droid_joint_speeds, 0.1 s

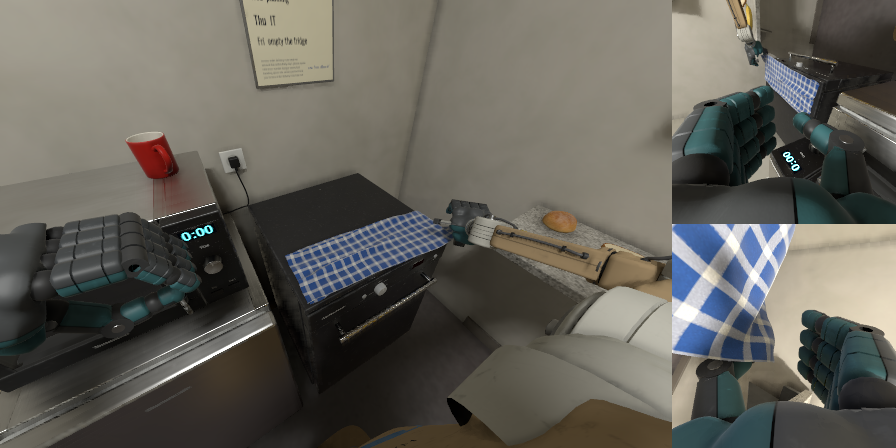R joints -21 71 93 6 -43 85, 424 -795 35, 56 -64 -52, 35 -39 85, 47, tips 0 -38 181, 43 34 183, 14 34 183, -14 34 183, -43 34 183. L joints 32 34 132 94 -90 -12, 391 48 310, 8 -85 -52, -10 51 -86, 26, tips 0 27 180, 43 -24 183, 14 -24 183, -14 -24 183, -43 -24 183. Torso joints 516. Head -31 39. Camera 95 -48 575, 66 -40 -63, -52 -85 0

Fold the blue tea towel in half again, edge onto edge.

[0.00, 0.00, 0.00, 0.00, 0.00, 0.00, 0.70, 0.000, 0.000, 0.000, 0.000, 0.000, 0.000, 0.000, 0.000, 0.000, 0.000, 0.000, 0.000, 0.000, 0.000, 0.000, 0.00, 0.00, 0.00, 0.00, 0.00, 0.00, 0.83, 0.000, 0.000, 0.000, 0.000, 0.000, 0.000, 0.000, 0.000, 0.000, 0.000, 0.000, 0.000, 0.000, 0.000, 0.000, 0.000, 0.00, 0.00]
